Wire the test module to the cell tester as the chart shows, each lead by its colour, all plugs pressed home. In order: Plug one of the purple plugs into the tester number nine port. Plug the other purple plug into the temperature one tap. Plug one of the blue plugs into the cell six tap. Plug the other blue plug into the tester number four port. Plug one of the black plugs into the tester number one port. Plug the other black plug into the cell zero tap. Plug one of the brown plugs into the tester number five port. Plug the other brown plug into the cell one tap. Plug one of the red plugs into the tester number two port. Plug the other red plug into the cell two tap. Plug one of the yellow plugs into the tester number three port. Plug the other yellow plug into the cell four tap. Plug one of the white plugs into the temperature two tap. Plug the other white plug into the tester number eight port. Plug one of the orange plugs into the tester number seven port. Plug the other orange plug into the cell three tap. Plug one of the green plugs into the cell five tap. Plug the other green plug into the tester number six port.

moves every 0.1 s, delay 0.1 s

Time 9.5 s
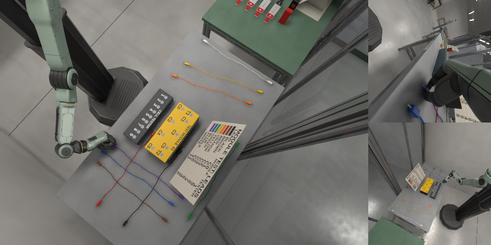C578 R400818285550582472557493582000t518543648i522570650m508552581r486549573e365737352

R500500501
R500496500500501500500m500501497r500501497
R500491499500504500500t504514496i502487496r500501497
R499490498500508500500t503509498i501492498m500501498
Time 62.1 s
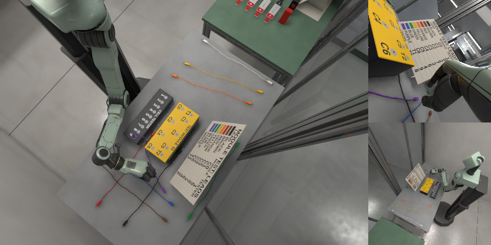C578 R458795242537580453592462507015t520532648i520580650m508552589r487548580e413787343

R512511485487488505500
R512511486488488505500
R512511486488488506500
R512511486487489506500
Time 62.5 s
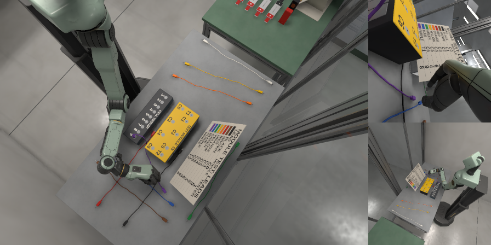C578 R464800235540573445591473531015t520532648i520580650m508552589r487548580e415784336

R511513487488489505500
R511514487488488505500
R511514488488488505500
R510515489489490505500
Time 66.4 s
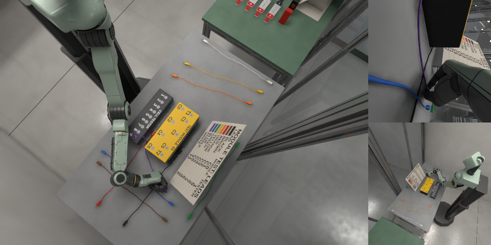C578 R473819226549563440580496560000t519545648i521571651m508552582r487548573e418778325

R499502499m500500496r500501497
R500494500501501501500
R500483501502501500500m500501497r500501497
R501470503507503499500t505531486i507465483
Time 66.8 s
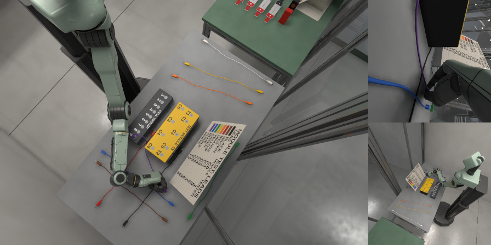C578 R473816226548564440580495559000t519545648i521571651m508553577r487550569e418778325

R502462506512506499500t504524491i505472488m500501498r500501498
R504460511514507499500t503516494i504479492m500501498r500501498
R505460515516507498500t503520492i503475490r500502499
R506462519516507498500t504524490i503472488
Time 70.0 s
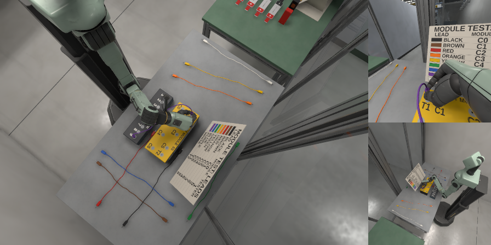C578 R510785324536579550581500442000t519544648i522570651m508554576r487552567e424793368

Rt505516495i502482494m500500499r500501499
hold
Rm500500501r500500501
hold
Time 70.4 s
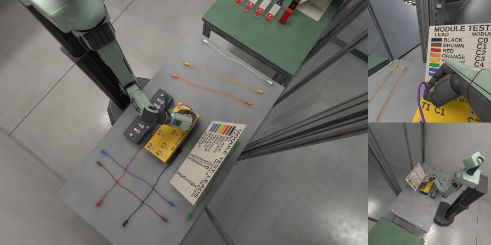C578 R510785324536579550581500442000t521543649i522570651m508554574r487553566e424793368

hold
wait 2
R500504501500500501500
R500508501499500501500
R500508500498500501500
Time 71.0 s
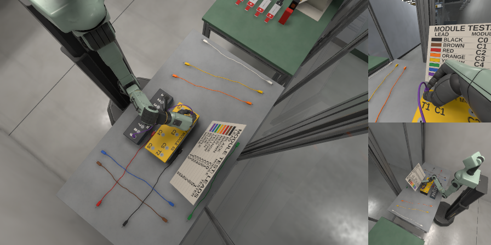C578 R510786324535579550581500442000t521543649i522570651m508555575r487553567e424794368

R500505500
R500504500500500500500
R500505500
R500505500
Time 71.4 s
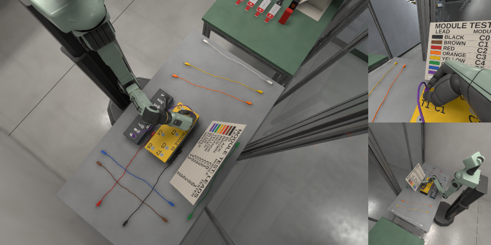C578 R510789324535580549581500442000t521543649i522570651m508555575r487553567e423794369

R499505500t502517494r500499500
Rt502521493i503479492
Rt502524491i504475490
Rt503527489i505472488
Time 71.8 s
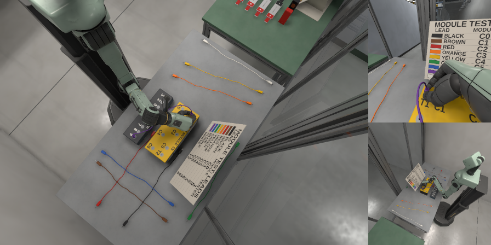C578 R510790324535580549581500442000t521543649i522570651m508555575r487552567e423794370

Rt504530487i506469485
R500503501t505535484i507464482
R499507502
R498510503t504535484
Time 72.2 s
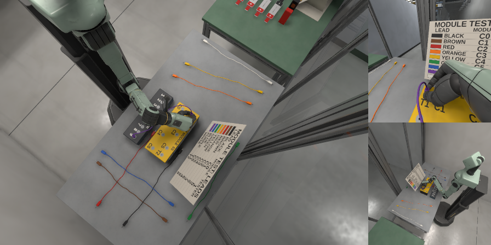C578 R510790324535580548581500442000t521544648i521570650m508555575r487552567e423794370

hold
R499506502
hold
hold
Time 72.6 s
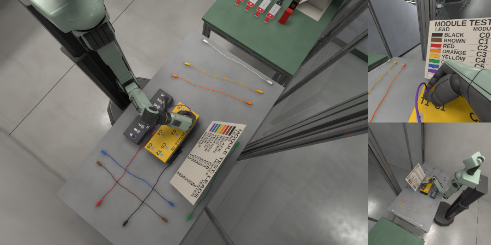C578 R509792324536580548581499442000t520544648i522570650m508555575r487552567e422794371

R499509503
R499512503
R499514503
R499513503
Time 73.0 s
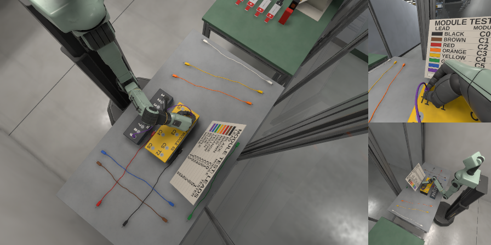C578 R510793324536580548581499442000t521544648i522570651m508555575r487552567e421794372

R499513503
hold
hold
R500509503
R500505502
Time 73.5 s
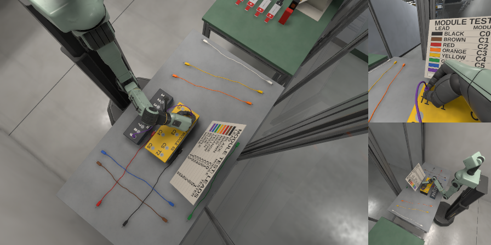C578 R509793324536580548581498442000t522545648i522571651m508555575r487552567e421794373

R500502501
R500499501
R500499500
hold
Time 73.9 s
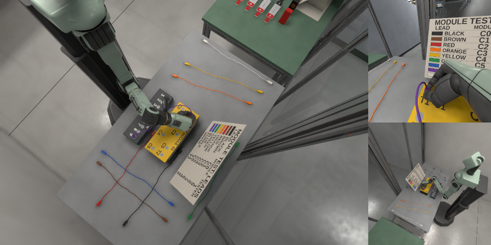C578 R510793324535580548581500442000t521545648i521571651m508555575r487552567e422794372

Rt503532486i506466484
Rt502526490i505471488
Rt503525490i505472488
Rt502519493i503478491r500501499
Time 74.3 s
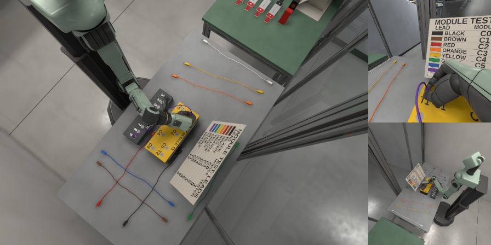C578 R510793324535580549581500442000t521545648i523571651m508555575r487552567e422794371

Rt502518494i503479492
Rt502516495i503481494
Rt501514496i501484495
R500502501t501506498i501493498
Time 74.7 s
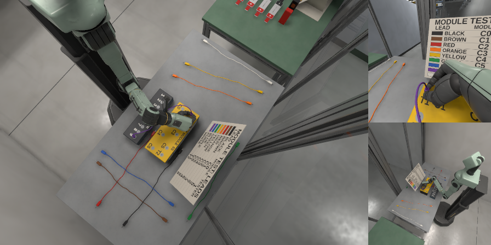C578 R510793324535580549581500442000t520544649i522571651m508555575r487553566e422794371

R500504500t500500499i501500500
R500505500i501500500
R500503500t499499500i500501500
R499496499t500499500
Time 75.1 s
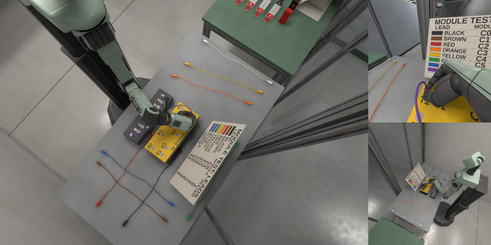C578 R509794324535580549581500442002t521543648i522573651m508555575r487553566e421794372

R497489496t500498500i500502499
R495484493t500495500i500505499m500500502r500499503
R494482492t500493500i499506498m500500505r500497507
R495484493t499495500i498504499m500498509r500497509
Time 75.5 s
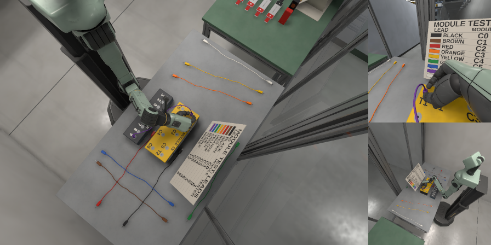C578 R508789322535580549581500442006t520540648i522575651m508555576r487552567e423794369

R496488495t499497500i499501500m499498509r500497508
R498494497m499499508r500499506
Ri500498500m500499504
R500499500m500500503r500500502
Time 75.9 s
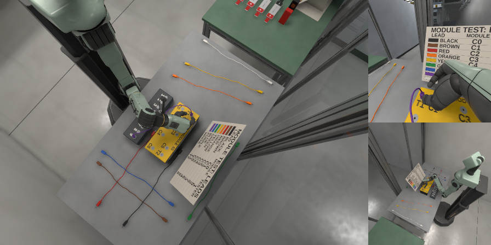C578 R507784320535580549581500442012t520535648i521579650m508552586r487548577e425793365

hold
Rt500498500i500502500r500500501
R496496496499501500500t500497500
R491491491499502501500m500500501
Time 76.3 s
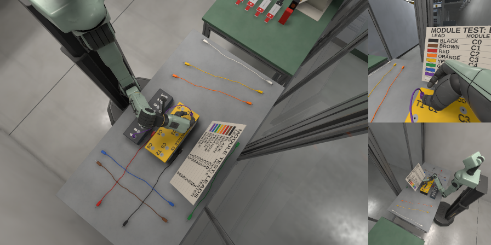C578 R507784320535580549581500442012t519534648i521578650m508552589r487548579e425793365

R482491482497505503500i499501500
R473495474494510506500
R466499470492513507500
R462501469492514508500
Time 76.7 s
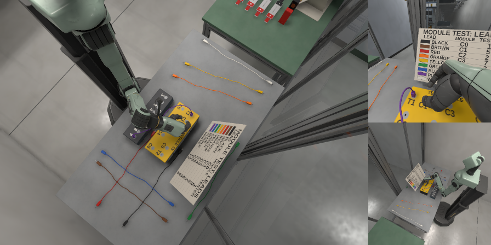C578 R497781310535585539574500433015t519532648i520580650m508552590r487548580e424793362

R461504469493515509500
R461506471493515509500
R461507473494515509500
R461508475495516510500
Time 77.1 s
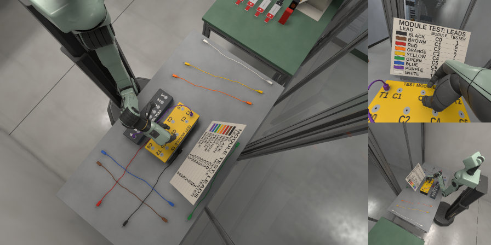C578 R479783296531592522557500418015t519532648i520580650m508552590r487548580e421793363

R461509477495516510500
R461509479496516510500
R461509482497516511500
R462509483498515512500
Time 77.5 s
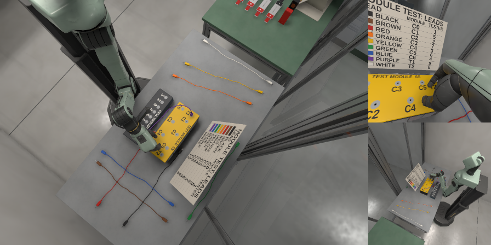C578 R462787285522597510535501406015t519532648i520580650m508552590r487548580e419793365

R463509485498515512500
R463510486498515512500
R463510488499515512500
R464509490500515512500
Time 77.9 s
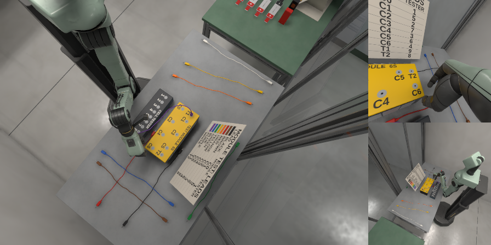C578 R444791278507600504512503401015t519532648i520580650m508552590r487548580e419793365

R465509492501515513500
R466509493501514514500
R467509494502513514500
R468509494502513514500
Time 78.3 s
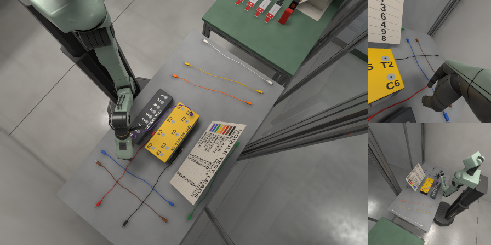C578 R430794275492600505492505400015t519532648i520580650m508552590r487548580e419793364

R469510495502513515500
R470509496503512515500
R471509497504512515500
R471510498504512516500
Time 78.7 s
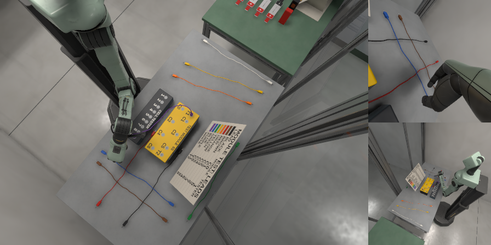C578 R415798273474596513472505404015t519532648i520580650m508552590r487548580e420793362

R472510499504511516500
R473510499504510516500
R474511500504509516500
R475513501505509516500
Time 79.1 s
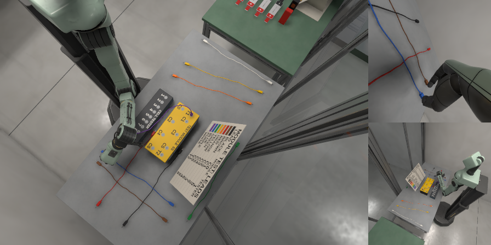C578 R402802273456586525455502411015t519532648i520580650m508552590r487548580e420792360

R478515501505508515500
R481517501504506513500
R487518501502504509500
R493516501
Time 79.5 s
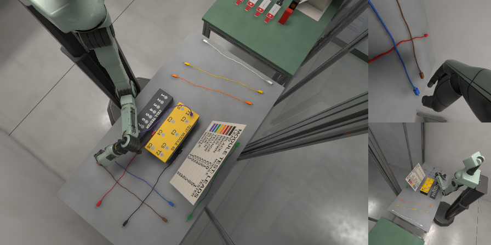C578 R391808274443573536444497417015t519532648i520580650m508552590r487548580e420792359

R497510501
R499504501
hold
hold
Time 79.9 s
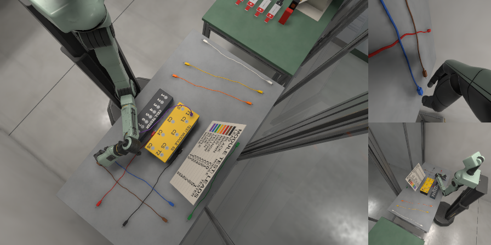C578 R389813274441571538443496418015t519532648i520580650m508552590r487548580e420793360

hold
R500507500501498500500
R500515500501497500500
R500516501500498500500
R500513500
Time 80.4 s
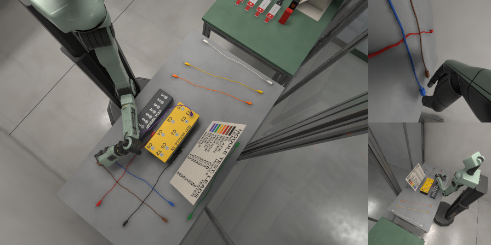C578 R389817274440571537445496416015t519532648i520580650m508552590r487548580e420793362

R500508500
hold
Rt503499501
Ri500501500
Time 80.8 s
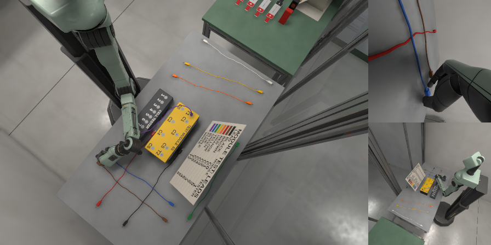C578 R389819274439571536445496416015t517532648i520580650m508552590r487548580e419793362

Rt503500501i500499500
Rt502504500i500496500
Rt502505500
Ri501495500
Rt502505500i501494500
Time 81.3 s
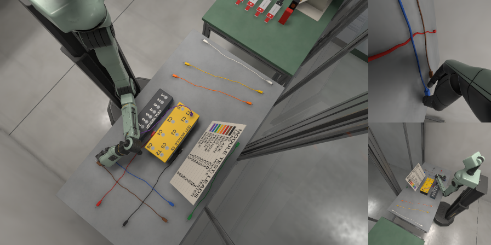C578 R389819274439571536445496416012t517535649i520579650m508552590r487548580e420793362

Rt502505500i501494500
Ri501493499
Rt502504500i501491499
Rt501505500
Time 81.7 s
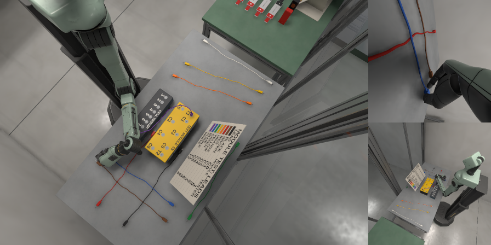C578 R389819274439571536446496416006t518539649i520576651m508552590r487548580e419793363

Ri501492499
Rt501505500i501491499
Rt502505498i502490497
Rt503519493i504477491m500500497r500500497
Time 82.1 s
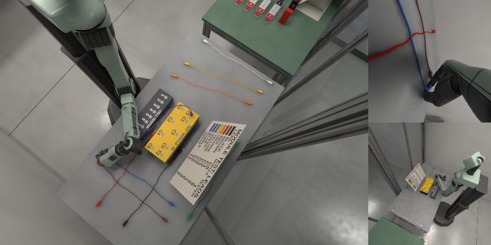C578 R389819273439571536446495416001t518543649i521573652m508552590r487548580e419793363

Rt505531486i507466484m500499496r500500496
Rt505534484i507463482
Rm500500496r500500497
Rm500500496r500500497
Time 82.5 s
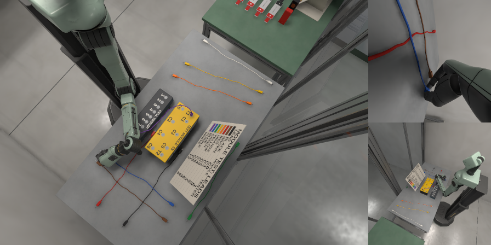C578 R389819274439571536446495416000t518545648i521571651m508552586r487548576e419793363

Rt505532485m500500496r500500497
Rm500500496r500501497
R500502502m500500496r500501497
R500494502500499498500
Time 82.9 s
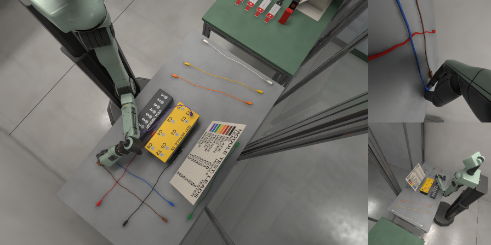C578 R389819274439571536446495416000t517546648i521571651m508552581r487549572e419793363

R500486502498498495500t507532486m500500497r500501497
R499481501495496491500t507529487i506465483m500501497r500501497
R498480502493494488500t506524490i504471487
R498480502492494487500t507527488i505468485m500502498r500502498
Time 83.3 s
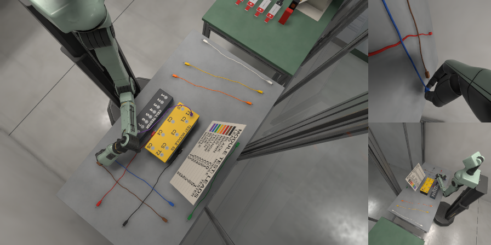C578 R389814274443577531448496414000t517545648i522571651m508552577r487550569e419793365

R498481502491493486500t507531486i505465483
R497483502491493485500t508533485i505463482r500501500
R497482502492493485500
R497481502493492485500i506464482
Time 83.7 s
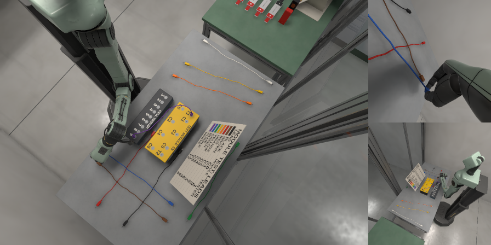C578 R389805274462592513458495409000t517545648i522570651m508554575r487552567e416794371

R497480502493492485500t509533485
R497479502492493485500
R497478502493493484500
R498477502494492484500
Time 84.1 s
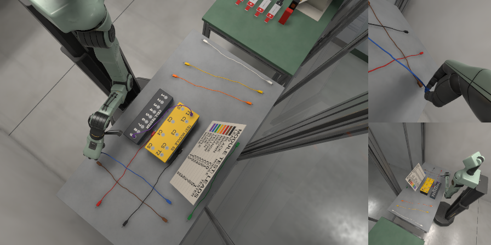C578 R388796274484599498468493405000t517545648i522570651m508554575r487552567e414794371

R499476501494492484500
R500475501495492484500
R502473501496492483500
R507472501496493483500
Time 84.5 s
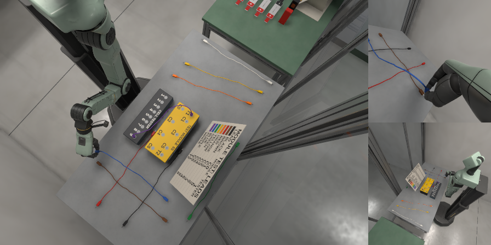C578 R389787275506599490477492403000t517545648i522570651m508554575r487552567e410794367

R512473502497493483500
R523482503498493482500
R534493503498494482500
R541508504499495482500t510533485
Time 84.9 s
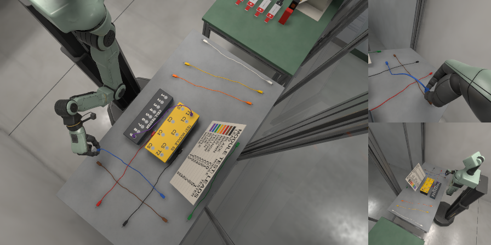C578 R396776275533594487486491401000t517545648i522570651m508554575r487552567e404792361

R544519504500495483500
R547522504501496484500
R549519503502498486500
R551512503502500488500
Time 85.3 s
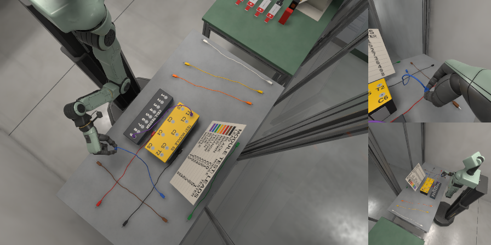C578 R416781277556582490492494401000t519545648i522570651m508554575r487552567e411794372

R552505503502500490500
R552498503501500492500
R551493502501501494500
R548495501501501496500
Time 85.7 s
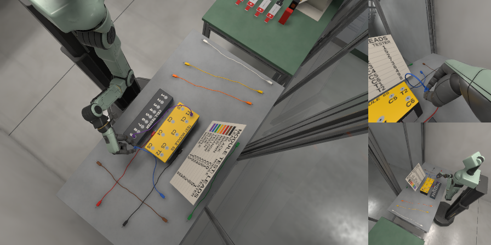C578 R439783279567574493492498400000t520545648i522570651m508554575r487552567e416795381

R541501501501501497500
R526509501
R510515501
R502511500t506531486i506467484
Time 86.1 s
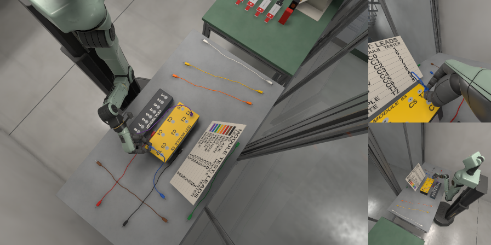C578 R457783280570571494491500400000t520545648i522570651m508554575r487552567e415795384

Rt506528489i505470487
R501501500t506520493i504477491m500500499r500500499
Rt505515495i502482493
R500500500
